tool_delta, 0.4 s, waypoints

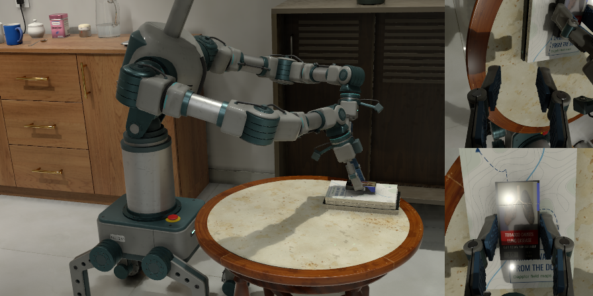R 379 721 1675, 36 92 -12, -32 0 -95, 45. L 369 646 1812, -12 93 -36, -28 -38 -88, 40. Base. Camera 1246, -2 33 94, 100 5 0

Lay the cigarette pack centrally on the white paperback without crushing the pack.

R496499509501500500499 L500500500500500500499 B500500500
